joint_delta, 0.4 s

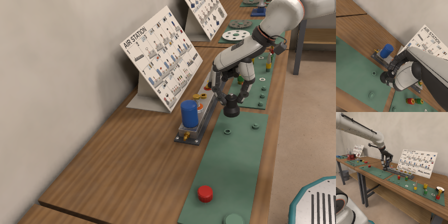R joints -6 -15 116 -13 49 -12, 546 76 103, 0 0 -100, 99 10 0, 26, tips 21 43 176, 34 90 178, 8 90 177, -14 60 79, -31 59 72. Torso joints 249. Base. Camera 396 801 598, 38 -72 -58, -92 -37 -13

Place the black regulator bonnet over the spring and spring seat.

R541545396589585282486t503525492i498487496m500488495r500500500l501500500 B500500500
